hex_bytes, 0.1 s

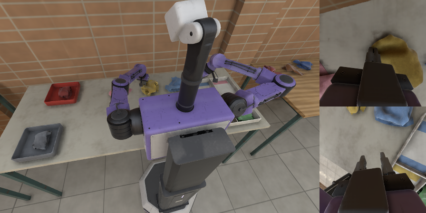R 257 654 787, -46 88 11, 68 27 68, 44. L -107 848 996, 9 93 37, 97 0 -23, 2. Base. Camera 1667, 2 76 65, 100 -3 0

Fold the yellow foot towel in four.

80080080080080080088F82080D7AD800800800F16800800800
